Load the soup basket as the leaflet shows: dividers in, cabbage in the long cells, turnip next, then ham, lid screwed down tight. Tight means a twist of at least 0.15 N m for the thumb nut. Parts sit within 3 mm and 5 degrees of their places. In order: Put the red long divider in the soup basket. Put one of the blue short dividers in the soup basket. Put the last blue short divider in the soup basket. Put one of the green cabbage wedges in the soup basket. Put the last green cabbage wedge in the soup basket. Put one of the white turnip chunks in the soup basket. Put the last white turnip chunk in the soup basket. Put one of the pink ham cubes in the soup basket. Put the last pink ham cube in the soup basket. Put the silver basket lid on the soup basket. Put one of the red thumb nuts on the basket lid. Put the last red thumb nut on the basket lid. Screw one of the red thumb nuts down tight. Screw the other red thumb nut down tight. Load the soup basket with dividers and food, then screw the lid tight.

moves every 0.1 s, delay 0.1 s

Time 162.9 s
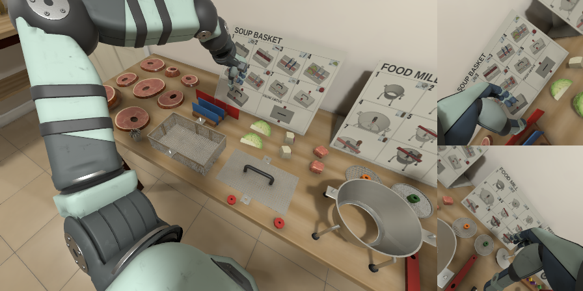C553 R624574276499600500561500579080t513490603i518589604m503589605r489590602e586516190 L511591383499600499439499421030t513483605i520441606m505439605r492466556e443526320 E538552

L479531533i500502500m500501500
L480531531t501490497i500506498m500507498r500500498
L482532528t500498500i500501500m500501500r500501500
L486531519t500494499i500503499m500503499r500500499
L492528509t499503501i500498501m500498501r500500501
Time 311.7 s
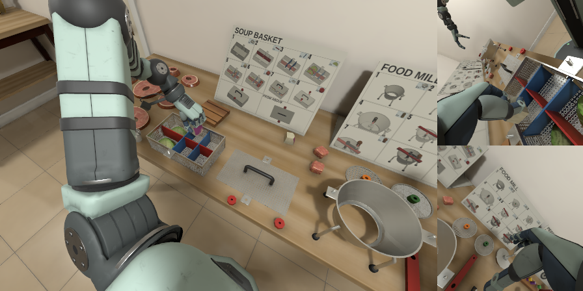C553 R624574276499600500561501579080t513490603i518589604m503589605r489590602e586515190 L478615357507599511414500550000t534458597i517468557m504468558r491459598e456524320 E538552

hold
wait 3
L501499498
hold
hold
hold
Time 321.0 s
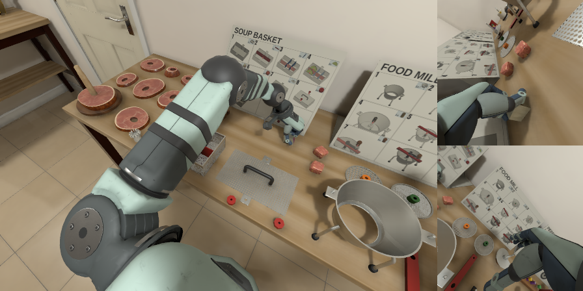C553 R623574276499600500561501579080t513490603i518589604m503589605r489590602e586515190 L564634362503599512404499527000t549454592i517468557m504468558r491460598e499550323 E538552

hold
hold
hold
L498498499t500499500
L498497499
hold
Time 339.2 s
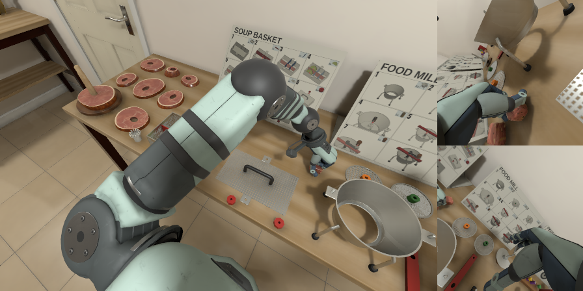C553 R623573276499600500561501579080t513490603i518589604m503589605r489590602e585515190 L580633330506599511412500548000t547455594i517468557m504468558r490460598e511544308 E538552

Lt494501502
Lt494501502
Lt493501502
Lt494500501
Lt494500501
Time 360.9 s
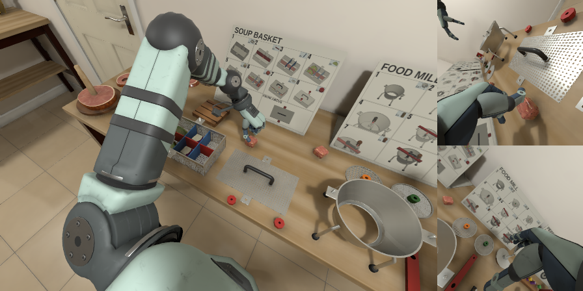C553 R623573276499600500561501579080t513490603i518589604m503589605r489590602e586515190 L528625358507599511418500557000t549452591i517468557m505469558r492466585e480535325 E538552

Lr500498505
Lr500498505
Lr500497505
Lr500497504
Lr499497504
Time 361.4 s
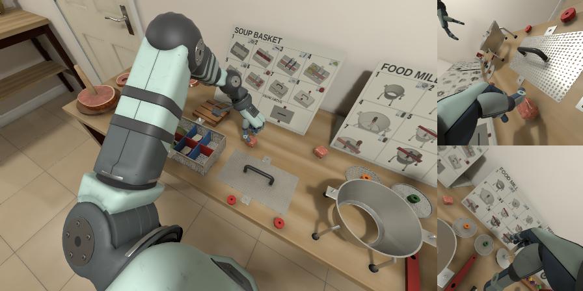C553 R623573276499600500561501579080t513490603i518589604m503589605r489590602e586515190 L528625358507599511418500557000t549452591i517468557m505469558r491462595e480535325 E538552

hold
hold
Lr500499501
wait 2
L500509498t500502500
L500517498
L500519498t500501500
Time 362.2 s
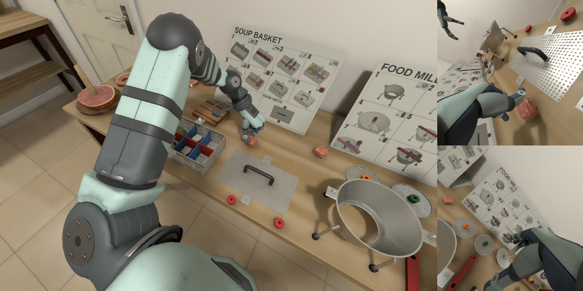C553 R623573276499600500561501579080t513490603i518589604m503589605r489590602e586515190 L528626358507599511418500557000t549452591i517468557m505469558r490460598e481536326 E538552

L499516499
L498511497t500499500
L497505496
hold
Lt500501500
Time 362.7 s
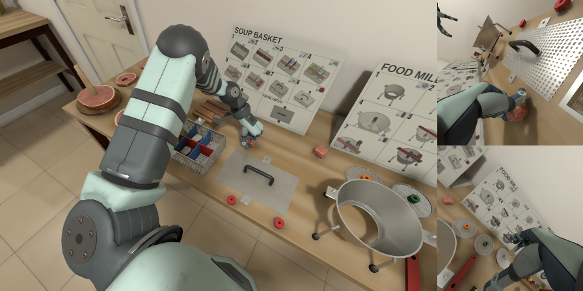C553 R623573276499600500561501579080t513490603i518589604m503589605r489590602e586515190 L528634357507599511418500557000t549453591i517468557m505469558r490460598e482540327 E538552

L499500499
hold
hold
Lt500499500
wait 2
L500498500t500501500
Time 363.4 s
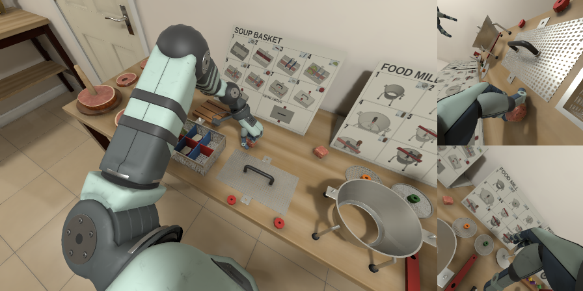C553 R623573276499600500561501579080t513490603i518589604m503589605r489590602e586515190 L528634357507599511418500557000t549453591i517468557m505469558r490460598e482540327 E538552

Lt500501500
L500498500
hold
L499499500t500499500
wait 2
Lt500501500
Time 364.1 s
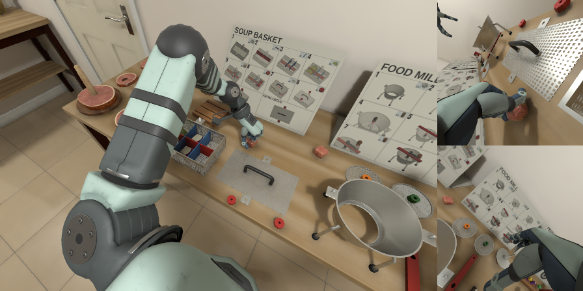C553 R623573276499600500561501579080t513490603i518589604m503589605r489590602e586515190 L528633357507599511418500557000t549453591i517468557m505469558r490460598e482540327 E538552

Lt494502503
hold
Lt493500502
Lt494500502
Lt494500502
Lt494500501
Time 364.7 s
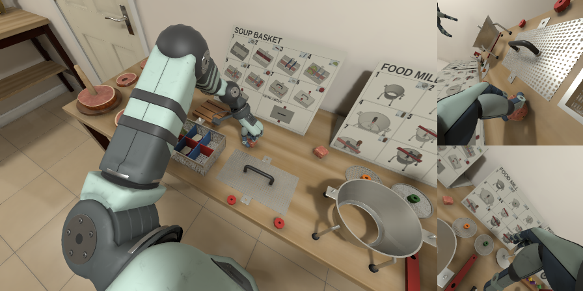C553 R623573276499600500561501579080t513490603i518589604m503589605r489590602e586515190 L528633357507599511418500557000t540454594i517468557m505469558r490460598e482540327 E538552

Lt494500501
Lt493500501
Lt493501502
Lt493502502r500501500
Lt493503502
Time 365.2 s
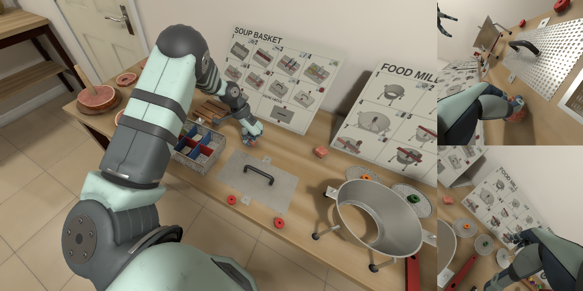C553 R623573276499600500561501579080t513490603i518589604m503589605r489590602e586515190 L528633357507599511418500557000t534455596i517468557m505469558r490459598e482540327 E538552

Lt493503502r501502499
Lr501503499
L499491499r501503498
L499477500
L498463500
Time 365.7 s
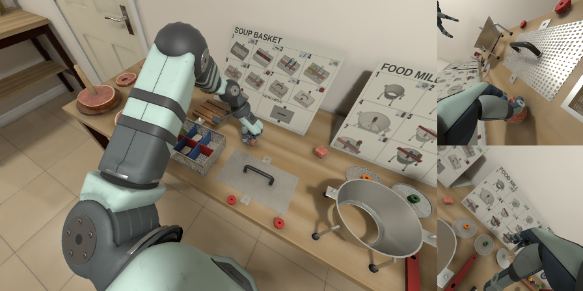C553 R623573276499600500561501579080t513490603i518589604m503589605r489590602e586515190 L528631357507599511418500557000t534458597i517468557m505469558r491461598e482539327 E538552

L495455499
L485458496
L468468493500498500500
L455481491500497500500
L448492489500496500500
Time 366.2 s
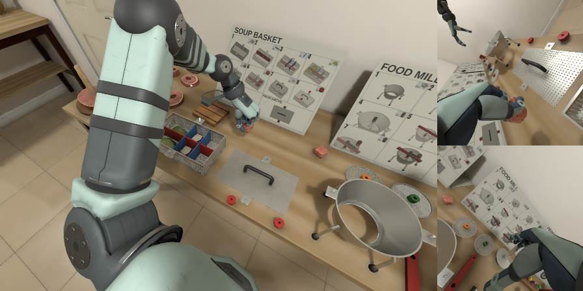C553 R623573276499600500561501579080t513490603i518589604m503589605r489590602e586515190 L519611356507599512417499556000t535458597i517468557m505469558r491460598e474526320 E538552

L448499488499496500500
L452502489499496500500
L461507492500497500500
L473513494
L485512496
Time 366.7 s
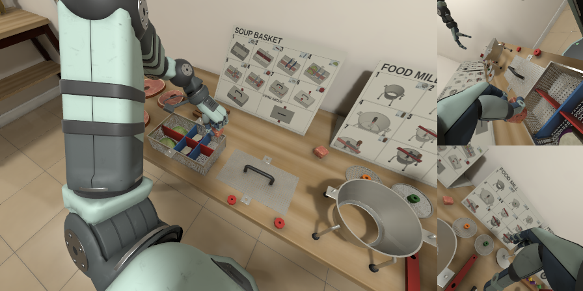C553 R624573276499600500561501579080t513490603i518589604m503589605r489590602e586515190 L495613351507599512413500550000t535458597i517468557m505469558r491460598e465519315 E538552

L494506498
hold
hold
hold
hold
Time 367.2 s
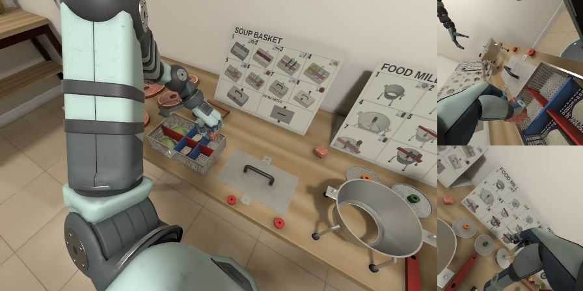C553 R624573276499600500561501579080t513490603i518589604m503589605r489590602e586515190 L492615350507599512414500550000t535458597i517468557m505469558r491460598e464520316 E538552

hold
L501506497t496500501
L502512495500499500500
L501518495t497500501r500501499
L500520497t497500500
L499518498
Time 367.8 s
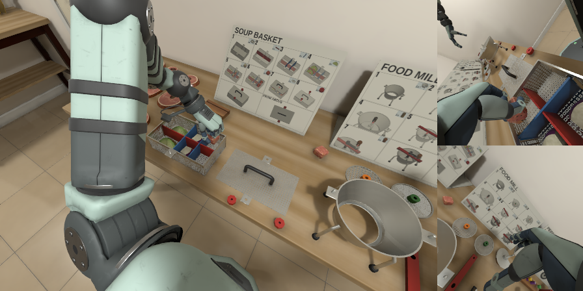C553 R624573276499600500561501579080t513490603i518589604m503589605r489590602e586515190 L493620349506599512413500550000t536459597i517468557m505469558r491461597e465522318 E538552

L499513499
L499511499
L499510499
L500509499
L500508499
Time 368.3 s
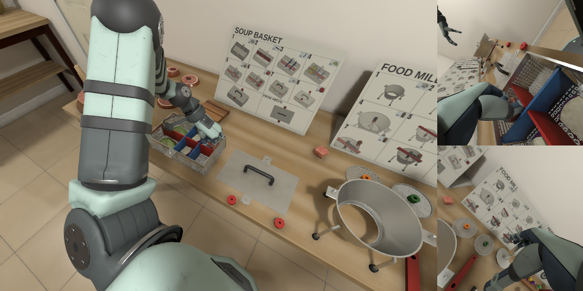C553 R624573276499600500561501579080t513490603i518589604m503589605r489590602e586515190 L493628349506599512413500550000t535459596i517468557m505469558r491461597e467527322 E538552

L500505499
L500502499
hold
hold
hold
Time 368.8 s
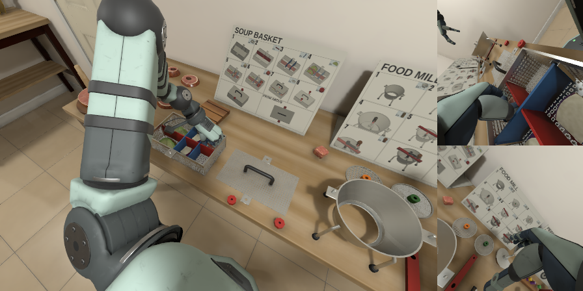C553 R624573276499600500561501579080t513490603i518589604m503589605r489590602e586515190 L493631349507599512413500549000t536459596i517468557m505469558r491462597e467528323 E538552

hold
L501500500
hold
Lt498500500
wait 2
Lt500498499r500498501
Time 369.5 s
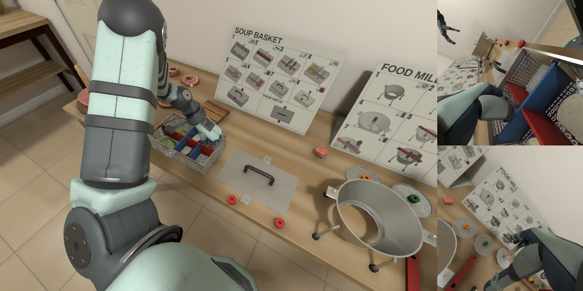C553 R624573276499600500561501579080t513490603i518589604m503589605r489590602e586515190 L493631349507599512413500549000t536459596i517468557m505469558r491462597e467529324 E538552

hold
Lt501499500
Lt501500500
hold
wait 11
Lt510499496r498496502
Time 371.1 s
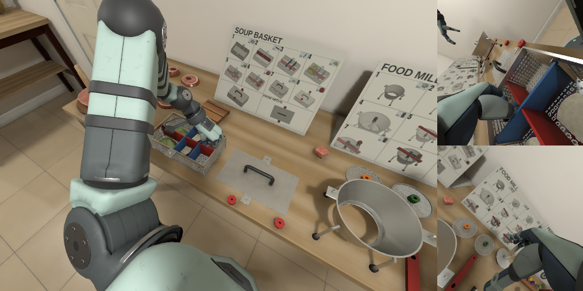C553 R624573276499600500561501579080t513490603i518589604m503589605r489590602e586515190 L493631349507599511413500549000t537457595i517468557m505469558r491462597e467529323 E538552

L500498499r497494503
L500493499t509499496r497493503
L500487499t508499496r499497501
L501480499t509499497r500499500
L500475498t508500497r502502498
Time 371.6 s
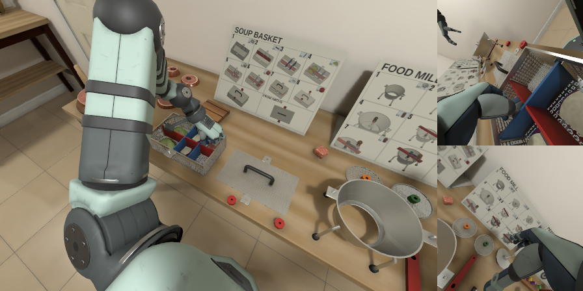C553 R624573276499600500561501579080t513490603i518589604m503589605r489590602e586515190 L493627349507599512413500550000t544456592i517468557m505469558r489457599e467527322 E538552

L500473498t505501498r502504497
L500472498t502502500r501505496
L499471499t496502502r500504498
L498474499r500501500
L498484499r499498502
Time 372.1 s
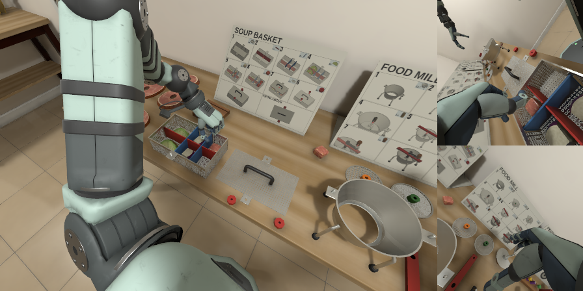C553 R624573276499600500561501579080t513490603i518589604m503589605r489590602e586515190 L493613349507599512413500550000t545457592i517468557m505469558r491463595e464519315 E538552

Lr499497502
hold
Lr500499501
hold
hold
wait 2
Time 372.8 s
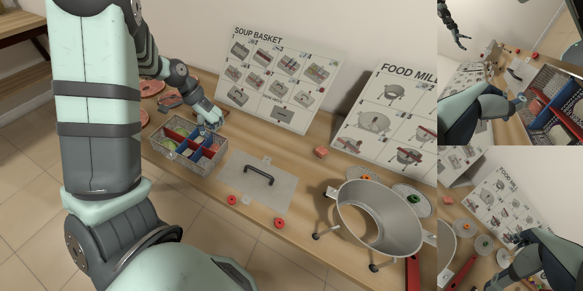C553 R624573276499600500561501579080t513490603i518589604m503589605r489590602e586515190 L493611349506599512413500550000t543457593i517468557m505469558r490460598e463518313 E538552

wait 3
B501499496
B503498483
B506496466
B507494455
B507494456
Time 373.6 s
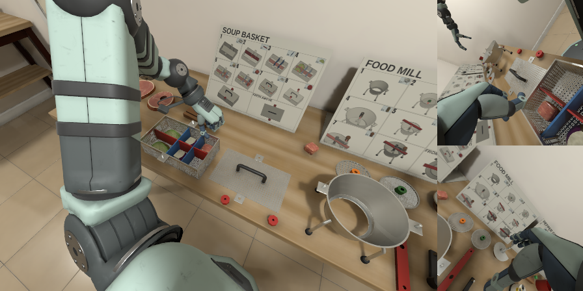C553 R624573276500600500561500579080t513490603i518589604m503589605r489590602e587515192 L493611349507599511413500550000t543457593i517468557m505469558r490460598e462518312 E538552

B505496469
hold
L496499499
hold
hold
